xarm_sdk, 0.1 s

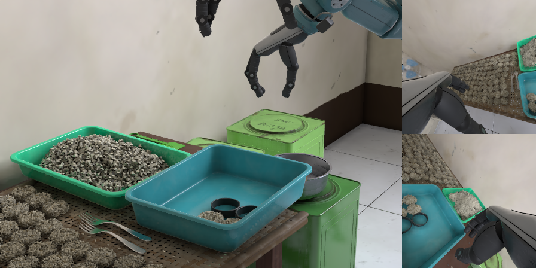R 459 -265 677, -1 0 -100, 91 -41 -1, 35, tips 15 21 124, 21 71 126, 4 71 125. L 577 84 881, 0 0 -100, -100 0 0, 96, tips 15 12 123, 21 -106 124, 4 -106 125. Camera 756 968 1055, -12 -93 -35, -99 13 -2
right.set_servo_cartesian([458.6, -264.6, 677.2, -179.7, 0.0, 66.1])
right.set_gripper_position(312)
right.move_thumb(15.1, 20.6, 124.5)
right.move_index(21.1, 71.1, 125.7)
right.move_middle(4.1, 70.7, 125.5)
left.set_servo_cartesian([577.0, 84.1, 880.6, -180.0, -0.1, -90.0])
left.set_gripper_position(850)
left.move_thumb(15.2, 12.0, 123.1)
left.move_index(21.2, -105.7, 124.2)
left.move_middle(4.1, -106.2, 125.3)

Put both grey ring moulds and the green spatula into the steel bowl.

right.set_servo_cartesian([489.2, -223.5, 670.2, -179.7, 0.0, 59.1])
right.set_gripper_position(253)
right.move_thumb(15.1, 23.6, 124.5)
right.move_index(21.1, 67.1, 125.7)
right.move_middle(4.1, 67.7, 125.5)
left.set_servo_cartesian([576.9, 83.4, 880.7, -180.0, 0.0, -90.0])
